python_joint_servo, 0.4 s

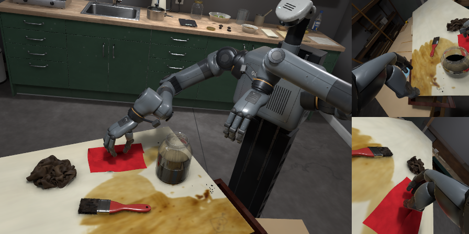R joints 21 48 -25 111 21 -84 60, 599 -300 968, 1 0 -100, 92 -39 0, 26, tips 17 25 124, 25 67 125, 6 68 125, -14 67 121. L joints 91 64 -57 122 -103 95 -101, 440 46 1188, -1 0 -100, -100 -4 1, 58, tips 17 -10 124, 27 -84 125, 6 -84 125, -16 -84 121. Torso joints 704. Camera 1177 343 1684, -69 -49 -53, -65 75 14
right.servo_j([0.358, 0.836, -0.429, 1.932, 0.374, -1.470, 1.041])
right.gripper.move(0.026)
right.move_thumb(0.017, 0.025, 0.124)
right.move_index(0.025, 0.067, 0.125)
right.move_middle(0.006, 0.068, 0.125)
right.move_ring(-0.014, 0.067, 0.121)
left.servo_j([1.587, 1.125, -0.992, 2.131, -1.804, 1.652, -1.770])
left.gripper.move(0.058)
left.move_thumb(0.017, -0.010, 0.124)
left.move_index(0.027, -0.084, 0.125)
left.move_middle(0.006, -0.084, 0.125)
left.move_ring(-0.016, -0.084, 0.121)
torso.move(0.704)

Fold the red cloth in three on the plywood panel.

right.servo_j([0.331, 0.933, -0.398, 1.941, 0.618, -1.226, 0.667])
right.gripper.move(0.022)
right.move_thumb(0.017, 0.027, 0.124)
right.move_index(0.025, 0.066, 0.125)
right.move_middle(0.006, 0.066, 0.125)
right.move_ring(-0.015, 0.066, 0.120)
left.servo_j([1.587, 1.126, -0.992, 2.131, -1.804, 1.652, -1.770])
left.move_thumb(0.017, -0.009, 0.123)
left.move_index(0.027, -0.084, 0.124)
left.move_ring(-0.016, -0.083, 0.121)
